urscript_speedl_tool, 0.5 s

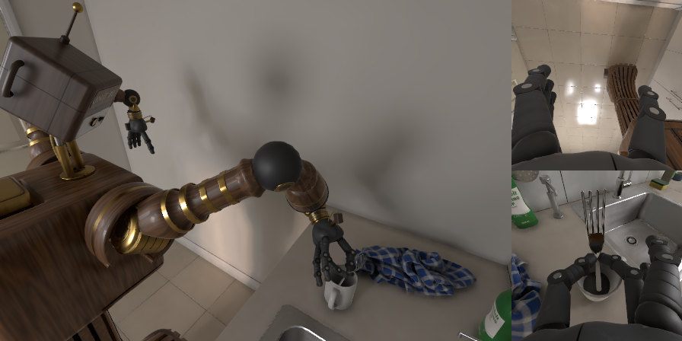R 232 540 463, 30 44 -85, -92 -11 -38, 0, tips 0 -9 144, 23 78 145, 0 9 146, -23 78 145. L -555 428 1110, 0 100 0, 81 0 -59, 126, tips 0 76 145, 23 -74 147, 0 -74 147, -23 -74 147. Camera 1569, -1 45 89, 100 2 0

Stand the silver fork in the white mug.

speedl(in_tool([0.000, 0.000, 0.000, 0.00, 0.00, 0.00]), a=5) # right
rq_move(236) # right
set_thumb([0.000, -0.040, 0.013]) # right
set_index([0.000, 0.000, 0.000]) # right
set_middle([0.000, 0.059, 0.026]) # right
set_ring([0.000, 0.000, 0.000]) # right
speedl(in_tool([0.000, 0.000, 0.000, 0.00, 0.00, 0.00]), a=5) # left
rq_move(0) # left
set_thumb([0.000, 0.000, 0.000]) # left
set_index([0.000, 0.000, 0.000]) # left
set_middle([0.000, 0.000, 0.000]) # left
set_ring([0.000, 0.000, 0.000]) # left
